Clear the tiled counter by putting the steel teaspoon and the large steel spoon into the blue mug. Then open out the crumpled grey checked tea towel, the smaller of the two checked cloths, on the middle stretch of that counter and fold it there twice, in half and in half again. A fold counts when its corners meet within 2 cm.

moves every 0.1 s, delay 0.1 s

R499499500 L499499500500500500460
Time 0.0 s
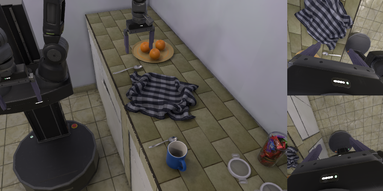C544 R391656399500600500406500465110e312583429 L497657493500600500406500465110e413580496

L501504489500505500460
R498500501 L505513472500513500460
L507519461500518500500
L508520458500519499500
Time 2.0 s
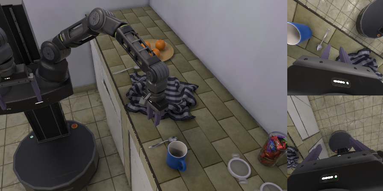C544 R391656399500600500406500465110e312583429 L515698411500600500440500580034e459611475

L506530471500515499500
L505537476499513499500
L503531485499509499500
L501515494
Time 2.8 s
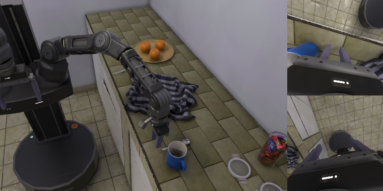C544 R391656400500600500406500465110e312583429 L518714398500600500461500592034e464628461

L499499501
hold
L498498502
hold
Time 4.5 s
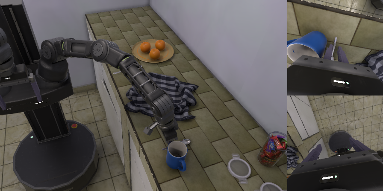C544 R391656399500600500406500465110e312583429 L533715397522597507470500595021e462634454

hold
hold
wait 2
L499500501
L499502500
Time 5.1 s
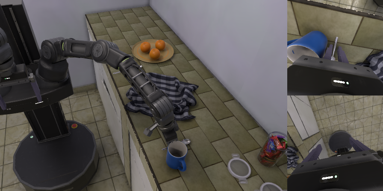C544 R391656399500600500406500465110e312583429 L534716396523597507470500595021e462634453

L499504500
L499504500
L499504501
L499504501
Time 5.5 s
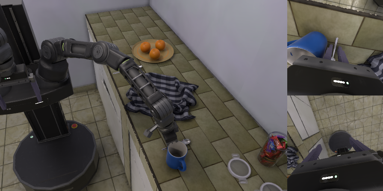C544 R391656399500600500406500465110e312583429 L534718396523597507470500595021e463635453

L498505501
L498505501
L499499501
hold
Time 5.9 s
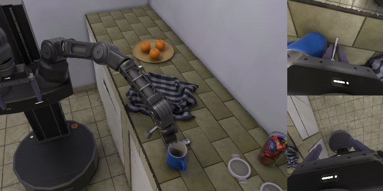C544 R391656400500600500406500465110e312583429 L534719396523597507470500595021e463636453

hold
hold
hold
hold
L498499500500500500479
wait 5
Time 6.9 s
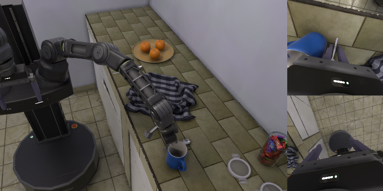C544 R391656399500600500406500465110e312583429 L534720396523597507470500595021e463636453

hold
hold
hold
hold
L495477501495495500500
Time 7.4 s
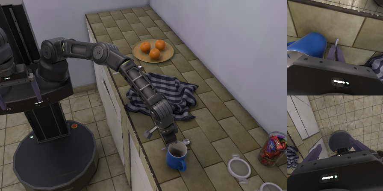C544 R391656399500600500406500465110e312583429 L534720396523597507470500595007e463636453

L491456502490491501500
L490445502488490502500
L491449499488489503500
L494460496488489505500
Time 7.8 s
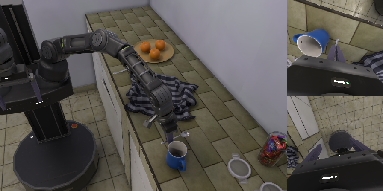C544 R391656400500600500406500465110e312583429 L532705396522598498460511591007e462623461

L496473494488490507500
L498481494488490508500
L498484495488490508500
L498485495488489509500
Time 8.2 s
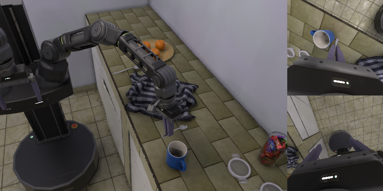C544 R391656399500600500406500465110e312583429 L530692394514598483444522580007e461619466

L498485494488489509500
L499486493488490509500
L500486493488490509500
L500486493488490509500
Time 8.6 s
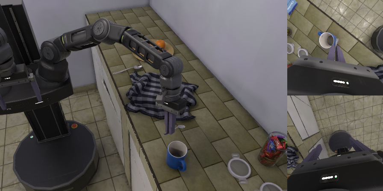C544 R391656399500600500406500465110e312583429 L530685391504594465427526563007e463620470

L500486493488490508500
L501485493488490508500
L500485493488490509500
L500485492488490509500
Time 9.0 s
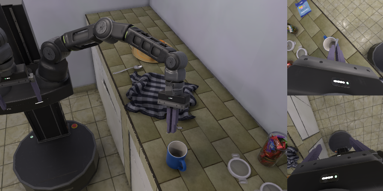C544 R391656399500600500406500465110e312583429 L531680388499587451417526548007e464621474

L501485493488490509500
L501484493488490509500
L501484493488490509500
L501484493488489508500
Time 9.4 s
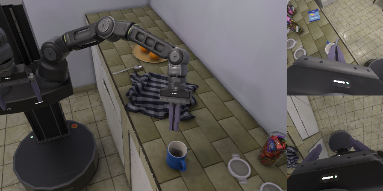C544 R391656399500600500406500465110e312583429 L531674384496577436407521530007e466621478

L501485493488489508500
L502486494488490509500
L502488494488490509500
L502490493488490509500
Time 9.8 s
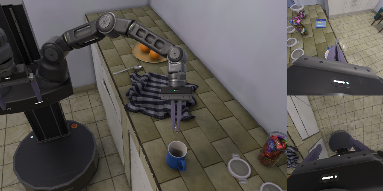C544 R391656400500600500406500465110e312583429 L533667381498563423401511512007e466620484

L503492491488491508500
L506503482492494505500
L509514474497497502500
L506513479
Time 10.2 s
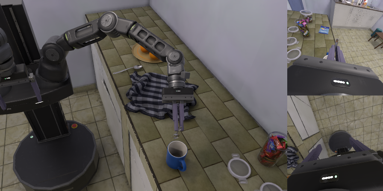C544 R391656400500600500406500465110e312583429 L535666376502550414400501498007e467622486

L502505492
hold
L498498501
hold
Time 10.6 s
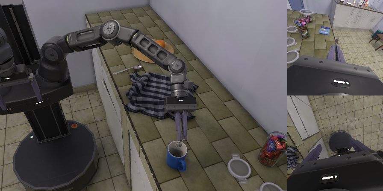C544 R391656399500600500406500465110e312583429 L537670370503550414400500497007e469627481

hold
hold
hold
L498517503
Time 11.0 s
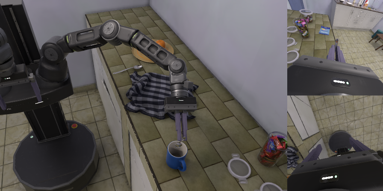C544 R391656399500600500406500465110e312583429 L537670370503550414400500497007e469627481

L499535505
L499542505
L499539505e507522507
L498527504
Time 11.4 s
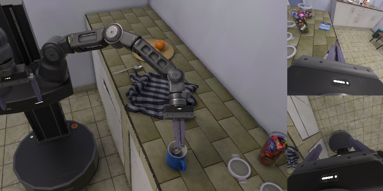C544 R391656399500600500406500465110e312583429 L537685371503550413400500497007e471632483

L499515503
L498510502
L498509502500500500517
L499504501
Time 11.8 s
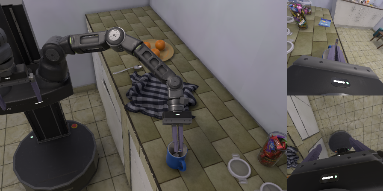C544 R391656399500600500406500465110e312583429 L537693372503550414400500497007e472637485

L499500501
hold
hold
hold
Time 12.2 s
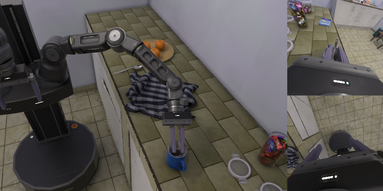C544 R391656399500600500406500465110e312583429 L537693373503550413400500497024e473638485

hold
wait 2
L498484518
L496473536500499500510
L491477545503497504500
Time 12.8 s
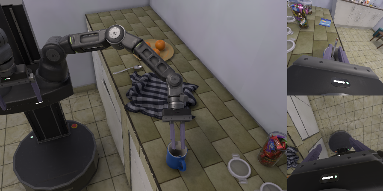C544 R391656399500600500406500465110e312583429 L537689378503550413400500496024e472636488

L485488545506494509500
L482497544507492513500
L480503544508491514500
L480505546508491514500
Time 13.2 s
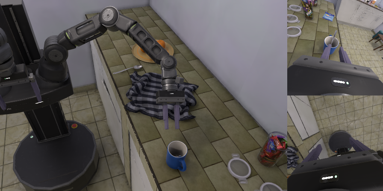C544 R391656399500600500406500465110e312583429 L531686397504558418402487486034e465621501

L479504546508491514500
L479504546509490514500
L479504546509489513500
L479504546508489512500
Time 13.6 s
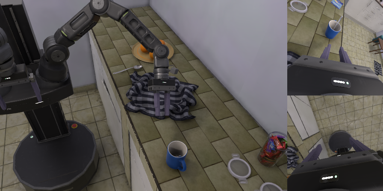C544 R391656400500600500406500465110e312583429 L523688417504568427410471468034e455607506

L479504546508488512500
L479504546509488512500
L478504546509488512500
L479504547509487511500
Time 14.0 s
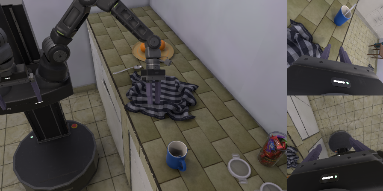C544 R391656400500600500406500465110e312583429 L514690437504578437423462448034e444596506

L480504547508487510500
L479503546508487510500
L479504546509486510500
L479504546509486510500
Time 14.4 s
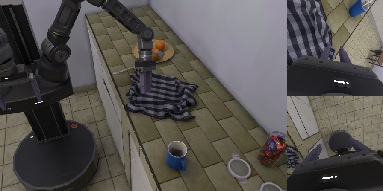C544 R391656400500600500406500465110e312583429 L505692457503585448442459429034e434588501

L479503546509486509500
L480503546509485508500
L479503546509485507500
L479504546509485506500
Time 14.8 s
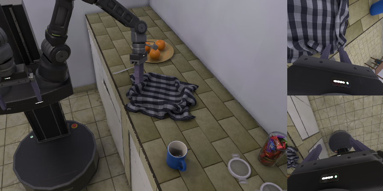C544 R391656400500600500406500465110e312583429 L497694477502592460465463414034e426584496

L480503545508485506500e490496498
L480503546508485506500
L479503546509485506500
L480503546509484505500
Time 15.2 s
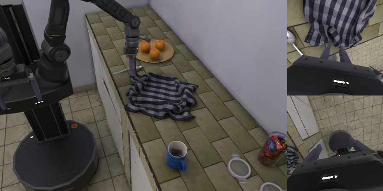C544 R391656400500600500406500465110e312583429 L488696497502596472490472404034e422582494

L480503545509484504500
L481505543509484503500
L482508540509484503500e497499504
L483516537509485503500
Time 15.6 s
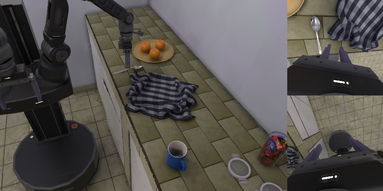C544 R391656400500600500406500465110e312583429 L480698516502599486515485402034e419581492

L485525533508486503500
L488534526508487502500
L491539518507489501500
L495527509504493500500
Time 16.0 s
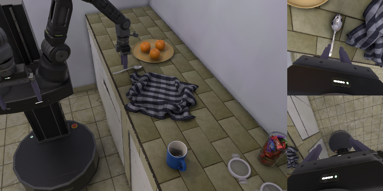C544 R391656400500600500406500465110e312583429 L475711529500600497536497407034e423583497

L498510503
L499501501501500499500
hold
hold
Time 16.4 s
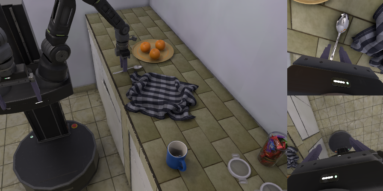C544 R391656400500600500406500465110e312583429 L474716531500600500540500408034e427585500

hold
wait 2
L499499499
hold
L499500499
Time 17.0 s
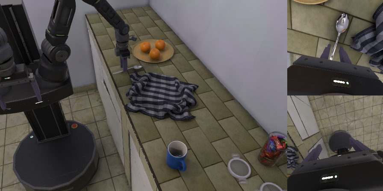C544 R391656400500600500406500465110e312583429 L474716531500600500539500408034e427585500

hold
hold
L500507500500502500500
L500513499500504500466
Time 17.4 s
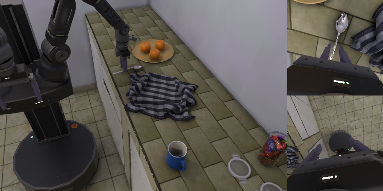C544 R391656400500600500406500465110e312583429 L474716531500600500539500408034e427585500

L499509499
hold
hold
L499500500
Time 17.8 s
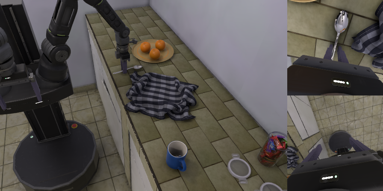C544 R391656400500600500406500465110e312583429 L474720530500600500536500407017e429586502

hold
hold
hold
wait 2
L499477500498499501500
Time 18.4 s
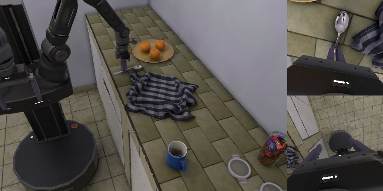C544 R391656400500600500406500465110e312583429 L474720530500600500536500407009e429586502

L499454499497497502500
L498445499496496503500
L498446497495496503500
L502450489494495504500
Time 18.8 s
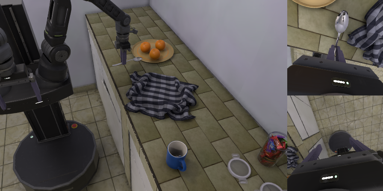C544 R391656400500600500406500465110e312583429 L474702530497600495540497408009e422582496

L506455478493494505500
L511467465491492507500
L515479454489490507500
L516487449488490507500
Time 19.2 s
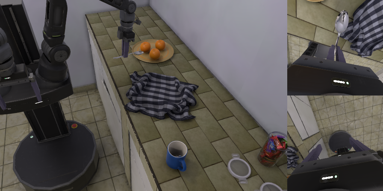C544 R391656400500600500406500465110e312583429 L478685518490598483550490414009e417581493

L517489448488490507500
L518490448488490507500
L517491448488490507500
L517490448489490506500
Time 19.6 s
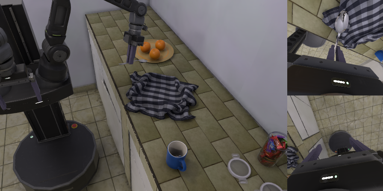C544 R391656400500600500406500465110e312583429 L486681495483592465564483425009e422583496

L518490448489490506500
L518490448489490507500
L518490449489490507500
L518489449488490506500
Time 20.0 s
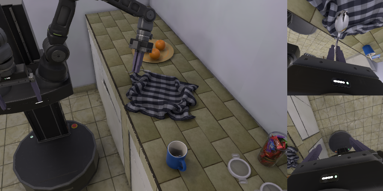C544 R391656400500600500406500465110e312583429 L494677472480583448576480439009e429586499

L519489449488489506500
L519489449489489506500
L519489449489490506500
L519489449489490506500e517512504
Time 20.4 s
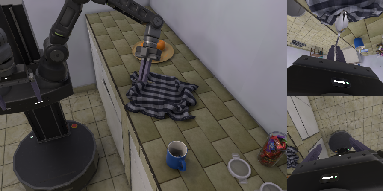C544 R391656400500600500406500465110e312583429 L503672447481569431588480456009e439591501

L520490450489490506500
L520489451489489506500
L520489450489489506500
L520489450489489506500
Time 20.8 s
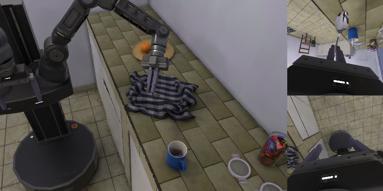C544 R391656400500600500406500465110e312583429 L511668427485557419594484471009e445595501

L520489450489489506500
L521488450489489506500
L521489451489489506500
L521490451489489506500e518520493
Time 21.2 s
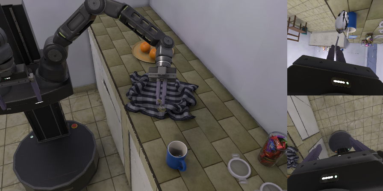C544 R391656399500600500406500465110e312583429 L520663404492542410599491488009e452602499

L521491452490490506500e519522491
L521495452492491505500
L520501452494493503500
L519509454
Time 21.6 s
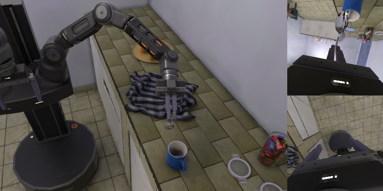C544 R391656400500600500406500465110e312583429 L529661382501529404600500501009e461612493

L516513460
L510509475
L504503491
L501499500
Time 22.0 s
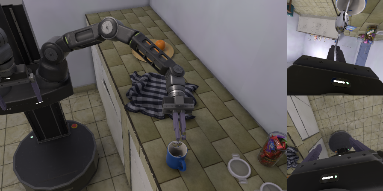C544 R391656399500600500406500465110e312583429 L535665368502528404600500503009e467623482

hold
hold
hold
hold
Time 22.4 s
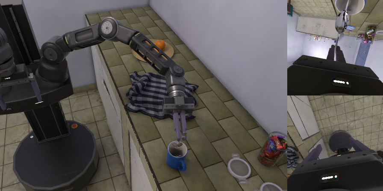C544 R391656399500600500406500465110e312583429 L536665368503528404600500503009e467624481

hold
hold
L498498502
hold
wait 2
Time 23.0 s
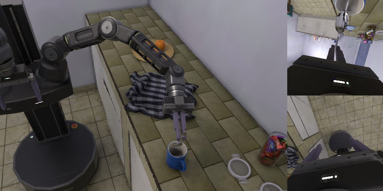C544 R391656399500600500406500465110e312583429 L536665368503528404600500503009e467623482

R503501502499493499460 L499517502
R507503504498486497460 L498536504
R510505504497484496460 L499543506
R509504504497484496500 L499539506
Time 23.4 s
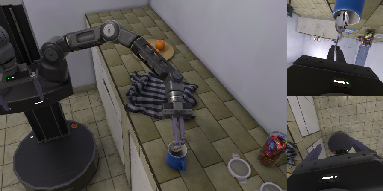C544 R394657400502600498412501453110e312583429 L536676369503528404600500503009e469627482

R508504504497484497500 L498527504
R509504504497484497460 L498515502
R509504505498484497460 L498510502
R509504505498484496461 L499509502500500500516
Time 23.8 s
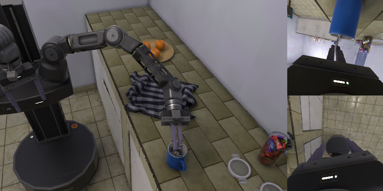C544 R398660402508600495426503432079e312583429 L535687370503528404600500503009e471634483

R510504505497484496500 L499505501
R509504504497484497500
R509504504498484497500
R509504505498484496500
